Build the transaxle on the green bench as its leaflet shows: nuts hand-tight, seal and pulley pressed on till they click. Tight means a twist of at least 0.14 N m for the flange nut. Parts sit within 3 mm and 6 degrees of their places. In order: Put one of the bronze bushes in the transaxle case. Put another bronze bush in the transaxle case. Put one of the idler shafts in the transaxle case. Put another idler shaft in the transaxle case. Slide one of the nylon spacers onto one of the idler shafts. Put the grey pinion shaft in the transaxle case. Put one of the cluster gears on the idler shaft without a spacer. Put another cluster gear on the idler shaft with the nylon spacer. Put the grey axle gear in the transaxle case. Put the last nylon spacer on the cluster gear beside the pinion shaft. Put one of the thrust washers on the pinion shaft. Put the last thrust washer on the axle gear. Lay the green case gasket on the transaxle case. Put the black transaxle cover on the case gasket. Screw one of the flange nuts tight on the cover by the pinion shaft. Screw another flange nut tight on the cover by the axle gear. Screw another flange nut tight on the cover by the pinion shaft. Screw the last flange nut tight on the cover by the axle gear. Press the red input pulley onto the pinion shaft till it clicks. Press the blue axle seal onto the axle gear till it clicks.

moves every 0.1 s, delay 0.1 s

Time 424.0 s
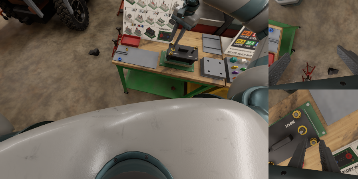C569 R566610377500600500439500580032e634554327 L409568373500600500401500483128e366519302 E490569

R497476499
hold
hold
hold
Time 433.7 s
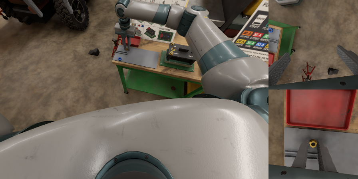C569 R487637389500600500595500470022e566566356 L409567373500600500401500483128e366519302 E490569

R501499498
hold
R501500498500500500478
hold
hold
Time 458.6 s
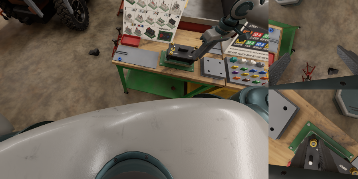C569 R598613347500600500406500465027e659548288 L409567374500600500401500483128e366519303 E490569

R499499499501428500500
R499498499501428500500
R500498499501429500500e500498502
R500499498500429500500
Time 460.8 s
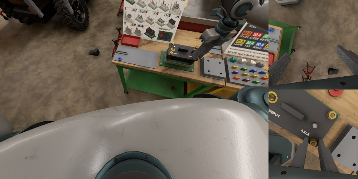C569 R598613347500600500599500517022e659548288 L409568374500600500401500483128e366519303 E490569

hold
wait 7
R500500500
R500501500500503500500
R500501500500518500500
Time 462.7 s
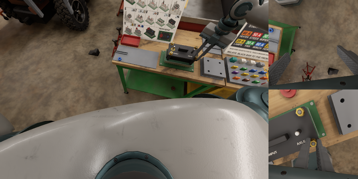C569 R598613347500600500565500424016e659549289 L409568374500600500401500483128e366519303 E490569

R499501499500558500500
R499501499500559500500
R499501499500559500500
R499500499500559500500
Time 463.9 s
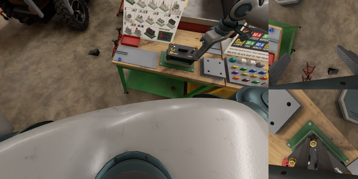C569 R598613348500600500405500469016e659549288 L409568374500600500401500483128e366519303 E490569

R499500499500559500500
R499500499500558500500
R499500499500558500500
R499500499500558500500
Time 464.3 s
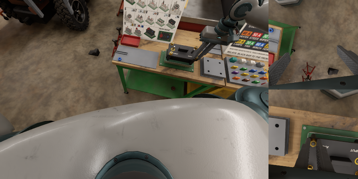C569 R598613348500600500406500533016e659549288 L409568374500600500401500483128e365519303 E490569

R499500499500558500500
R499500499500558500500
R499500499500558500500
R499500499500558500500
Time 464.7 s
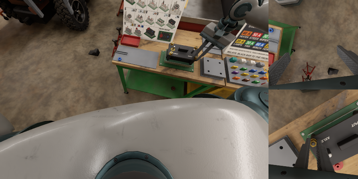C569 R598613347500600500452500588016e659550288 L409568374500600500401500483128e365519303 E490569

R499500499500558500500
R499500499500558500500e500498503
R499500499500555500500
R499500499500540500500
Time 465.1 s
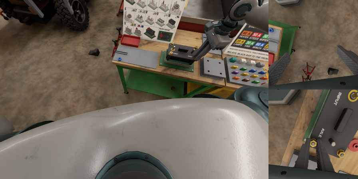C569 R598613347500600500508500600016e659550288 L409568374500600500401500483128e365519303 E490569

R499500499500523500500
hold
hold
hold
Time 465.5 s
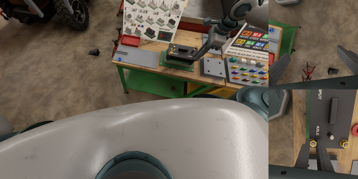C569 R598613347500600500535500594016e659549288 L409568374500600500401500483128e366519303 E490569

hold
R499500499500499500515
R499500499500499500511
hold
hold
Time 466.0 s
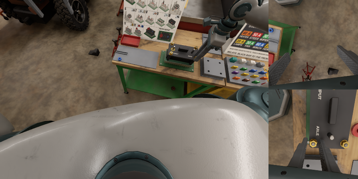C569 R598614347500600500535500594028e659549288 L409568374500600500401500483128e366519303 E490569

R499498499
hold
R499498499500489500500
R499499499500468500500
R499499499500449500500
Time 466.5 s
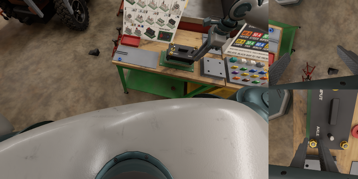C569 R598613347500600500529500596027e659549289 L409568374500600500401500483128e366519303 E490569

R499499499500438500500
R500499499500434500500
R500499499500433500500
R500499499500432500500
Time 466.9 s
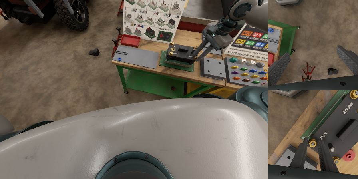C569 R598613347500600500463500593027e659549289 L409568374500600500401500483128e366519303 E490569

R499499499500432500500
R499499499500432500500
R500499499500433500500
R500499499500433500500
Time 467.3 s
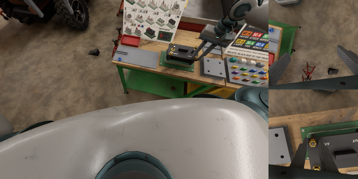C569 R598613348500600500409500541027e659549289 L409568374500600500401500483128e366519303 E490569

R500499499500433500500
R500499499500432500500e500498503
R499499499500432500500
R500498499500432500500
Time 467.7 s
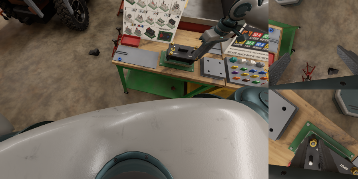C569 R598613348500600500405500467027e659549288 L409568374500600500401500483128e365519303 E490569

R499498499500432500500
R500499499500433500500
R499499499501433500500
R499499499501433500500
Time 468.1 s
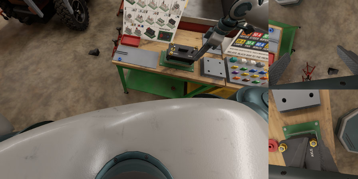C569 R598613348500600499454499411027e659549289 L409568374500600500401500483128e366519303 E490569

R499499499501432500500
R500499499500432500500
R500499498500432500500
R500499498500444500500
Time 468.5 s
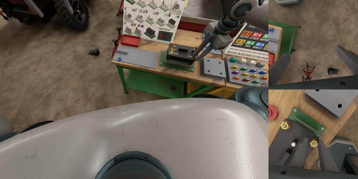C569 R598613348500600500528500404027e659549288 L409568374500600500401500483128e366519303 E490569

R499499498500464500500
hold
hold
hold
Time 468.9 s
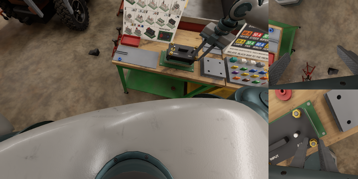C569 R598613347500600499564500423027e659549288 L409568374500600500401500483128e366519303 E490569

hold
R500499499501500500495
hold
hold
R500499500500500500500
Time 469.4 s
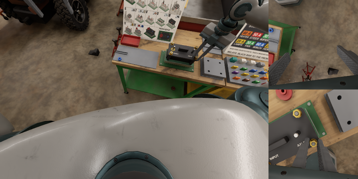C569 R598613347500600500564500423022e659549288 L409568374500600500401500483128e366519303 E490569

R500499500500500500478
hold
hold
hold
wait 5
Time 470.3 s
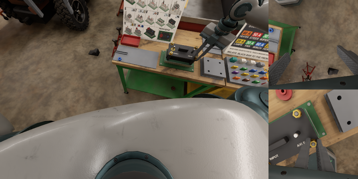C569 R598613347500600500564500423016e659549288 L409568374500600500401500483128e366519303 E490569

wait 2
R499499499500503500500
R499499499500515500500
R499499499500530500500
R499499499500542500500e500498502
R499499499500547500500
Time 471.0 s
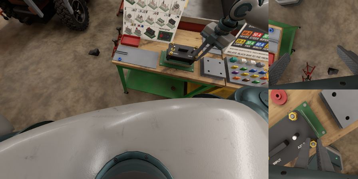C569 R598613347500600500548500413016e659549288 L409568374500600500401500483128e366519303 E490569

R500499499500549500500
R500499499500549500500
R500499499500549500500
R500499499500549500500
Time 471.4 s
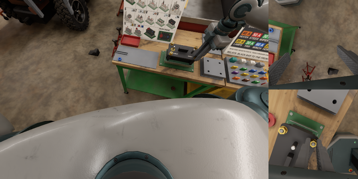C569 R598614347499600500496500400016e659549288 L409568374500600500401500483128e366519303 E490569

R499499499500549500500
R499499499500549500500
R499499500500548500500
R499498500500548500500
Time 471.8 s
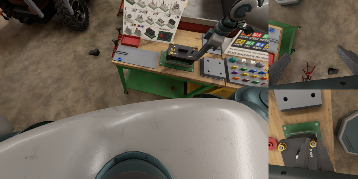C569 R598614347499600500444500417016e659549288 L409568374500600500401500483128e365519303 E490569

R499498500500549500500
R499498500500549500500
R499498500500549500500
R499498499500549500500
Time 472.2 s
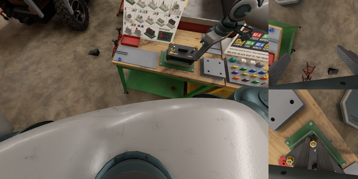C569 R598614347500600500409500458016e659550288 L409568374500600500401500483128e365519303 E490569

R499498499500549500500
R499498499500549500500
R499498499500549500500e499498504
R499498499500546500500
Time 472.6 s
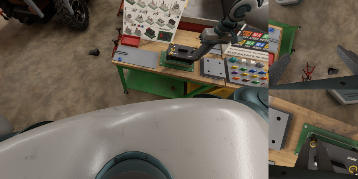C569 R598614347500600500401500512016e659550288 L409568374500600500401500483128e365519303 E490569

R499498499500533500500
R499498499500519500500
hold
hold
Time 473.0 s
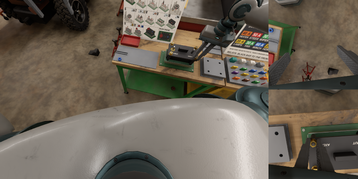C569 R598614347500600500411500546016e659549288 L409568374500600500401500483128e365519303 E490569

hold
hold
R499498499500507500500
R499498499500515500500
R499498499500521500500
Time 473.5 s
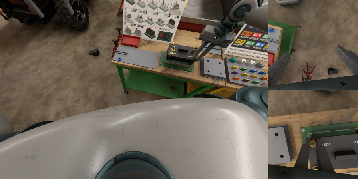C569 R598614347500600500413500550016e659549288 L409568374500600500401500483128e365519303 E490569

R499498499500524500500
R499498499500524500500
R499499499500524500500
R499499499500517500500
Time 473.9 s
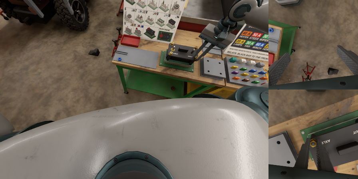C569 R598614347500600500428500570017e659549288 L409568374500600500401500483128e365519303 E490569

R499499499500510500500
hold
hold
hold
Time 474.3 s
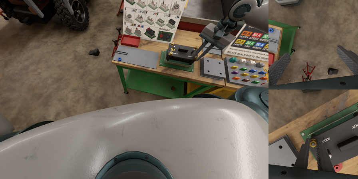C569 R598614347500600500436500577017e659549288 L409568374500600500401500483128e365519303 E490569

R500498500500501500516
R500497500
hold
R500496499
R500488499
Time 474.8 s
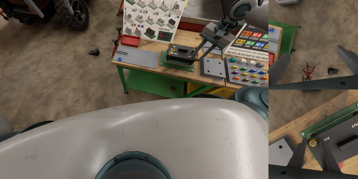C569 R598614348500600500437500578033e659549288 L409568374500600500401500483128e365519303 E490569

R500478500
R500470501
R500469501
R500477501
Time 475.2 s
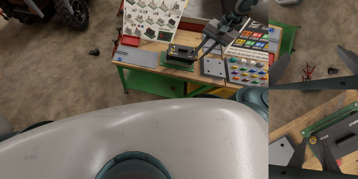C569 R598608348500600500437500578033e659549289 L409568374500600500401500483128e365519303 E490569

hold
hold
hold
hold
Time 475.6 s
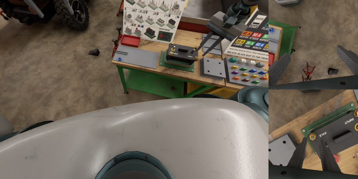C569 R598603348500600500437500578033e659548290 L409568374500600500401500483128e365519303 E490569

R502499518
R504500538
R506499555e483506538
R506498562
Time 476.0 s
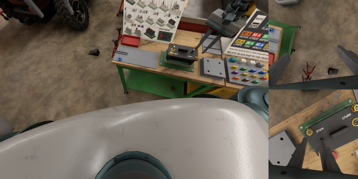C569 R599603356500600499437500578033e657549293 L409568374500600500401500483128e365519303 E490569

R507498563
R507499562
R506508555
R505518548
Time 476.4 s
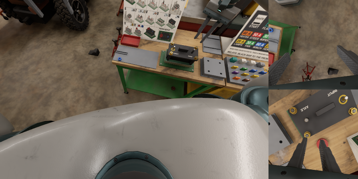C569 R602603376499600499437501578033e651550306 L409568374500600500401500483128e366519302 E490569

R504526541
R504529536
R504530525
R502530513
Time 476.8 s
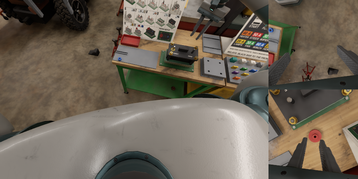C569 R603611389499600499437501578033e644554315 L409568373500600500401500483128e366519302 E490569

R501530503
R500530499
R500530499
R499529499e499508500
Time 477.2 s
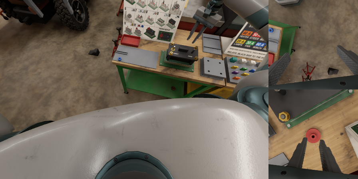C569 R604621391500600499437501578033e643558316 L409568373500600500401500483128e365519302 E490569

R499520499
R499510499
hold
hold
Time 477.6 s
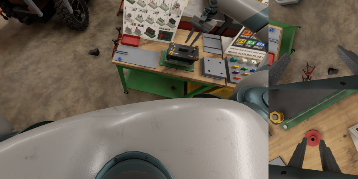C569 R604627391500600500437500578033e643559316 L409567373500600500401500483128e366518302 E490569

hold
R500505498
R500510498501500500500
R500515498
R500516498
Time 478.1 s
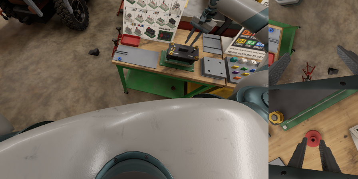C569 R604628391500600500437500578033e643559316 L409567373500600500401500483128e366518302 E490569

R500513498
R499510499
R499506499
R499504499
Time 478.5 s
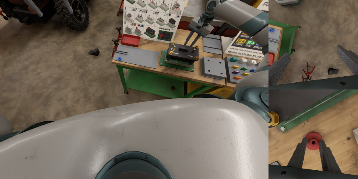C569 R604633391500600500437500578033e643561315 L409567373500600500401500483128e366518302 E490569

hold
hold
hold
R499499499
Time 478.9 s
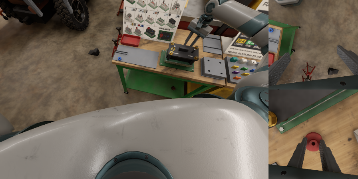C569 R604635391500600500437500578033e643561315 L409567373500600500401500483128e366518302 E490569

hold
hold
R500499499500500500494
hold
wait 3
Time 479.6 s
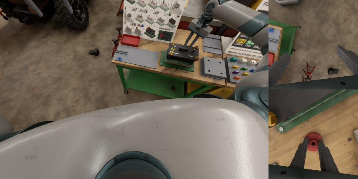C569 R604635391500600500437500578027e643562315 L409567373500600500401500483128e366518302 E490569

R500499500
R500500500500500500473
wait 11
R500493498
R499486498
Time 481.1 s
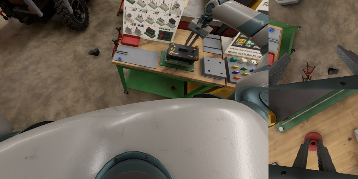C569 R604635391500600500437500578021e643562315 L409567374500600500401500483128e366518303 E490569

R498471497
R496457497
R495448497
R495445497
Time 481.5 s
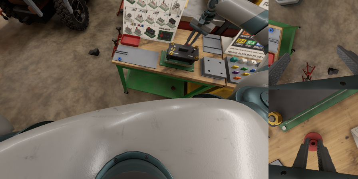C569 R603628391500600500437499578021e643559315 L409567373500600500401500483128e366518302 E490569

R495444497e497482506
R493444495
R485453489
R475463483
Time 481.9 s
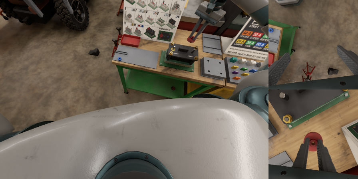C569 R602609390500600501437499578021e643554316 L409568373500600500401500483128e365519302 E490569

R469471479
R465474478
R461482475
R457491473e492498510
